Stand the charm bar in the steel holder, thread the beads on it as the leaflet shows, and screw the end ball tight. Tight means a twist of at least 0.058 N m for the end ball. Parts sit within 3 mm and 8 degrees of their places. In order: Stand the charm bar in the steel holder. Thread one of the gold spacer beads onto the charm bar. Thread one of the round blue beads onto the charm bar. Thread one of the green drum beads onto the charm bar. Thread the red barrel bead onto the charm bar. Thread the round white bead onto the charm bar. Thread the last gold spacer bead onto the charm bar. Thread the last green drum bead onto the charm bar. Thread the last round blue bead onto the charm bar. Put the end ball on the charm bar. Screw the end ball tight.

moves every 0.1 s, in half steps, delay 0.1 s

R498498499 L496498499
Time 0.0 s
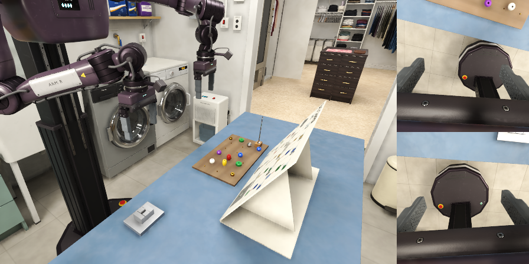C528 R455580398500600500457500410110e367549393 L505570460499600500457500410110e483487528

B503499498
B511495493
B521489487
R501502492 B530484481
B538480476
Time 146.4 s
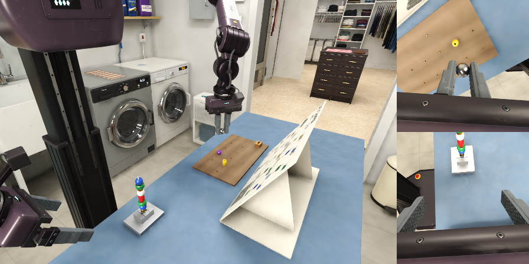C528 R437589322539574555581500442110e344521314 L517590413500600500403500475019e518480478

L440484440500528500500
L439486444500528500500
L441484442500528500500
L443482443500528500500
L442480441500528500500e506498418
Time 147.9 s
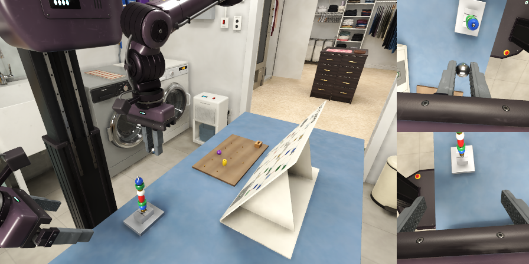C528 R436589322539574555581500442110e344521314 L468578364500600501415500552019e516481415

L456524460
L476536477497504501500
L492536493
L497530501
L499516502
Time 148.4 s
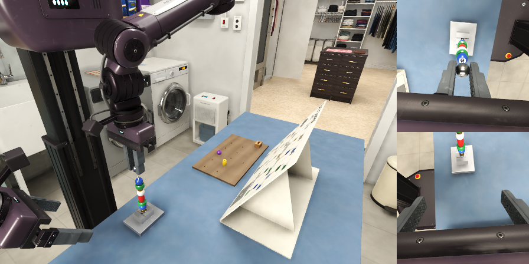C528 R436589322539574555581500442110e344521314 L460586355500600501419500559019e508486404

hold
hold
hold
hold
hold
L501500504
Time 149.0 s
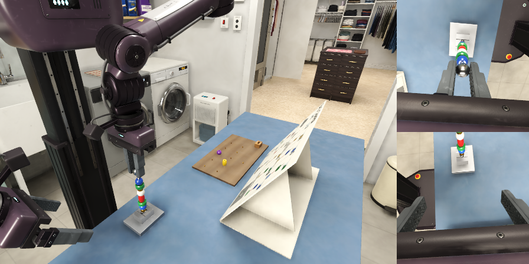C528 R436589322539574555581500442110e344521314 L460587355500600500419500559019e507487403

L502500507
hold
hold
hold
L499500502
L500502500
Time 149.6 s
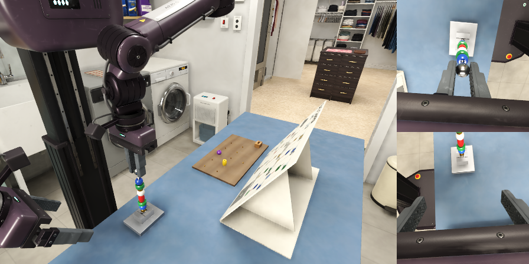C528 R436589322539574555581500442110e344521314 L460587356500600500419500559019e508487404

hold
L499502502
L499504502
L499504502
L499502502
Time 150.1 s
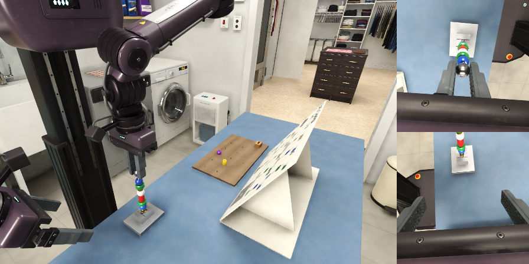C528 R436589322539574555581500442110e344521314 L461588355500600500419500559019e507488404

L499502504
L499502504
L499502502
L501502503
hold
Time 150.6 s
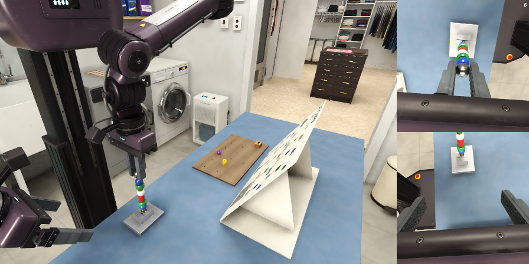C528 R436589322539574555581500442110e344521314 L460589355500600500419500559019e507488403

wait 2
L499500504
hold
L499502502
hold
L499500504
hold
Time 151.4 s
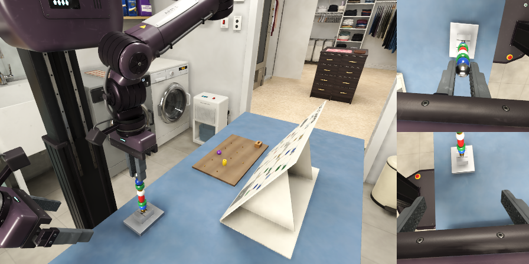C528 R436589322539574555581500442110e344521314 L460590355500600500419500559019e507489403

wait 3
L499502504
hold
L499502502
hold
hold
L499502504500520500500
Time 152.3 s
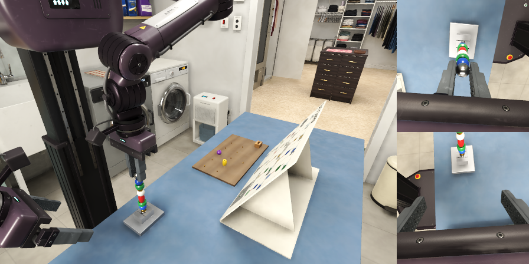C528 R436589322539574555581500442110e344521314 L460590355500600500419500559019e507489403

L499502504500542500500e494482487
L499502504500566500500
L499500502500584500500
L499500504500590500500
L501502504500592500500e489468482
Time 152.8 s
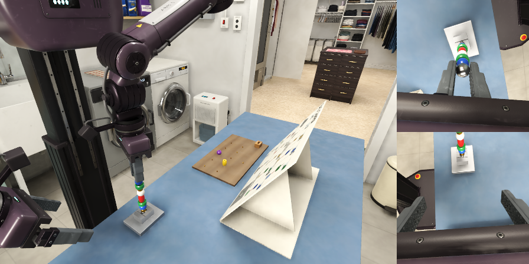C528 R436589322539574555581500442110e344521314 L460590355500600501454499589019e506484401

L501500503498592499500
L499500502498592499500
L499500502500592500500
L499500504500592500500
L501498504500590500500e492486491
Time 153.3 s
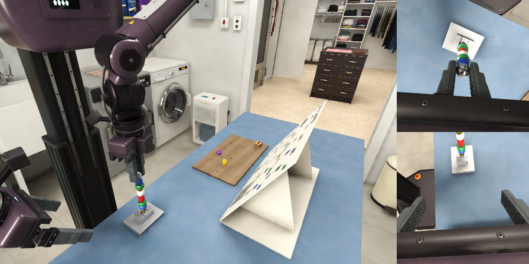C528 R436589322539574555581500442110e344521314 L460591355501600500538500592019e503476396

L501498503500590500500e499498497
L501498503499592502500e501500498
L499498502499592502500e500502500
L499500502498592499500e499504497
L499498504498592499500e501500498
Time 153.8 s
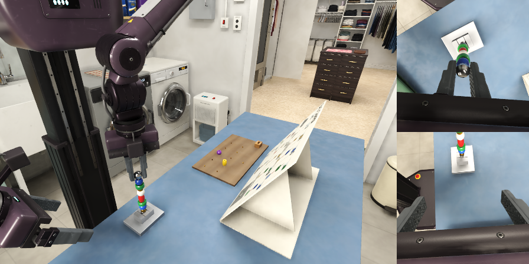C528 R437589322539574555581500442110e344521314 L460591355500600500595500530019e502474396

Re504500501 L499498502500592500500e502504501
L499498502500588500500
Re505502497 L499498504500572500500e497496497
Re503502499 L499498504500552500500e505510504
L499498504499526502500
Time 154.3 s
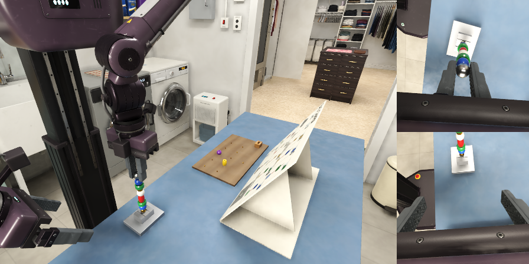C528 R436589322539574555581500442110e344521314 L460591356500600500588500452019e501473395

L501498503499508502500
L501498503500502500500
hold
L499498502500502500500
L499498504500516500500
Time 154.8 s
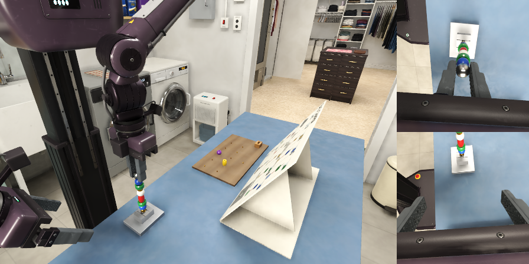C528 R436589322539574555581500442110e344521314 L460591356499600500581500441019e502474396

L499498504498534499500e495496496
L499498504498554499500e499502497
L499498504500570500500e499502497
Re503500497 L499498504500576500500e500504500
L499498502500578500500e499502497
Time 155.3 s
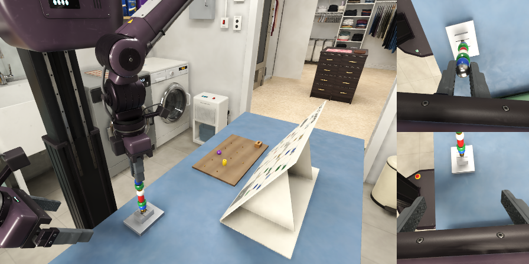C528 R436589322539574555581500442110e344521314 L460591356499600500552500415019e502474396

L499498502500578500500e499504497
L501500503500578500500
L501500503500576500500
L499498502500574500500
L497498501500562500500
